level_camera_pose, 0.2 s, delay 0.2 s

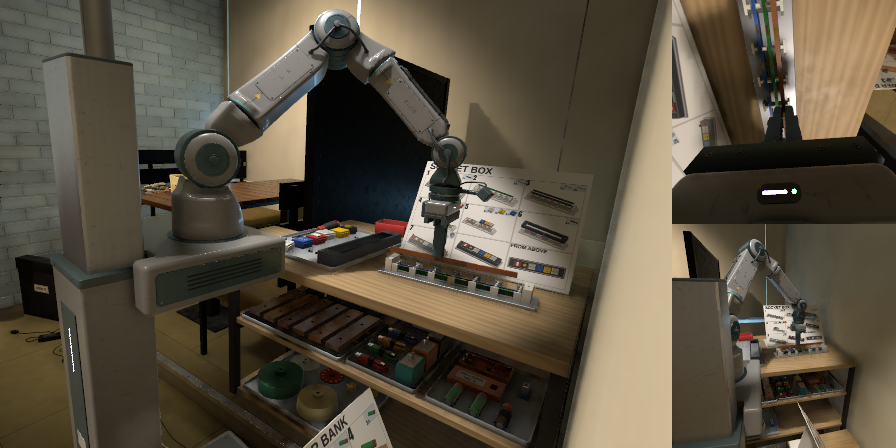R 247 245 841, 0 100 0, -54 0 -84, 4. Base. Camera 323, 1 22 97, 100 -5 0
R562561460500600500446500416004 B500500500

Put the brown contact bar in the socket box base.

R565564459501600500446500416000
